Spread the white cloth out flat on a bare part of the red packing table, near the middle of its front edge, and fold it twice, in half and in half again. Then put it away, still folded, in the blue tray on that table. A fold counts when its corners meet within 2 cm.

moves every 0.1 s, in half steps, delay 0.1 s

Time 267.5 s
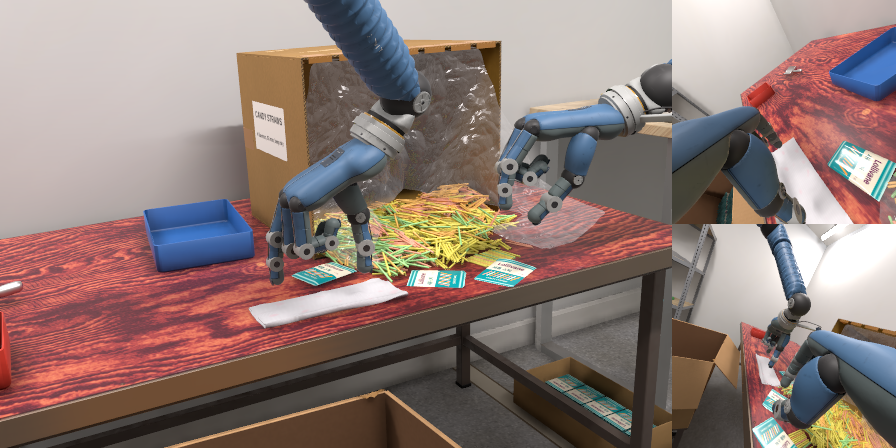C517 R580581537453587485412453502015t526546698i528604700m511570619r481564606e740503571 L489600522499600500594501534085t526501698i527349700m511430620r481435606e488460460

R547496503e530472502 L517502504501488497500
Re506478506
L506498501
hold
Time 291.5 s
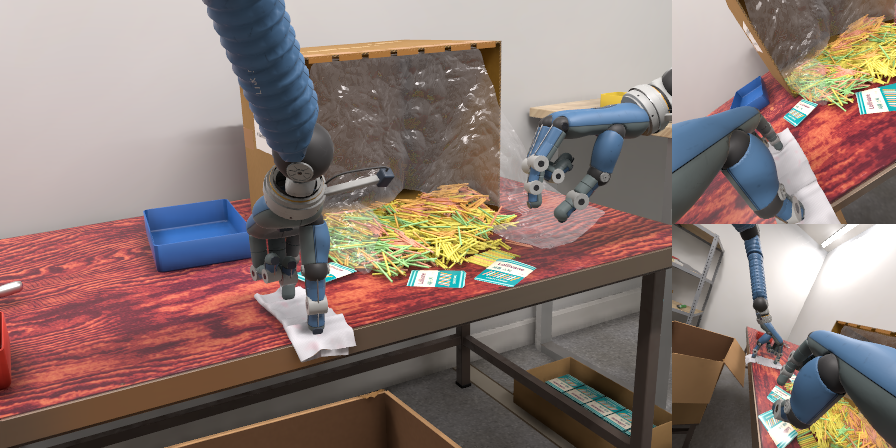C517 R586581537454587482412453500015t526546698i538603700m503570620r481565606e745500571 L478611511500600501538501407077t526496698i527356700m511430617r481435604e475455417

hold
Lm500500501
hold
hold
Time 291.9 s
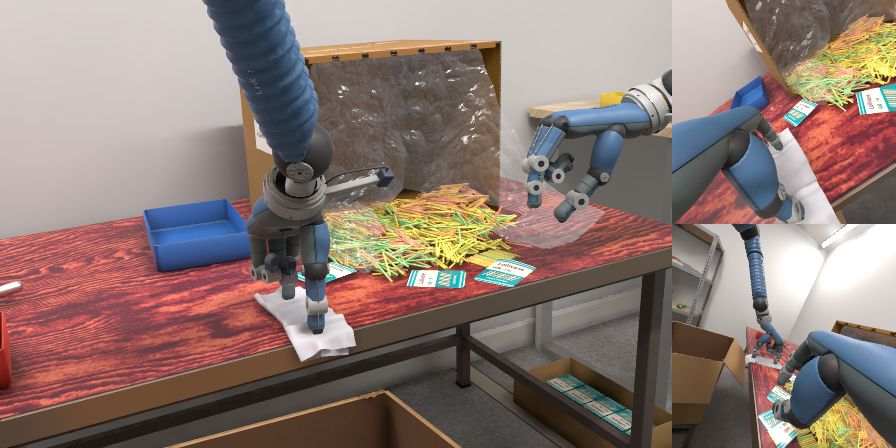C517 R586581537454587482412453500015t526546698i538603700m503570620r481565606e745500571 L478611511500600501538501407077t526496698i527356700m511430618r481435605e475455417

hold
hold
L502494499
L502492499
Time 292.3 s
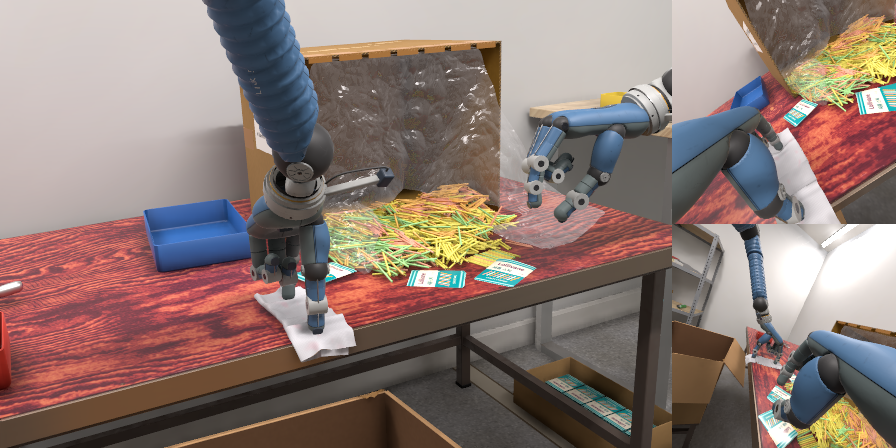C517 R586581537454587482412453500015t526546698i538603700m503570620r481565606e745500571 L478611511500600501538501407077t526496698i527356700m511430618r481435605e475455417

L502490499
L503486498
L503484498
L502478499
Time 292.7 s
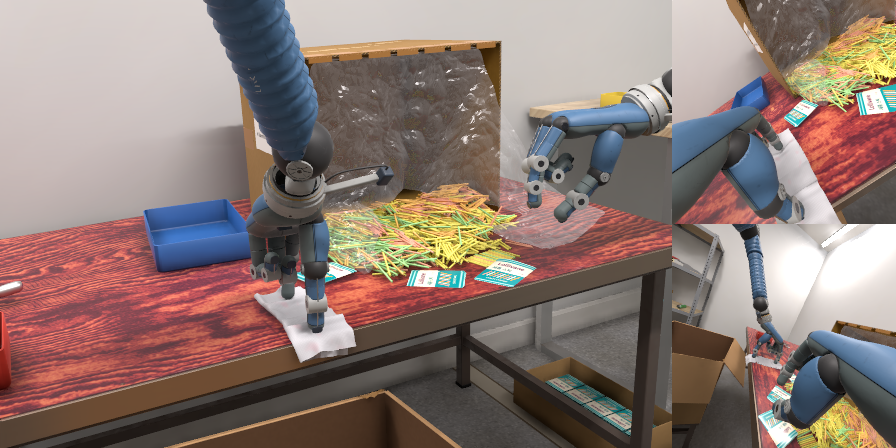C517 R586581537454587482412453500015t526546698i538603700m503570620r481565606e745500571 L478610511500600501538501407077t526495698i527356700m511430618r481435605e476454416

L502476499t500508500i500491500m500500502r500500502
L502480499t500509500i500490500
Lm500500501
hold
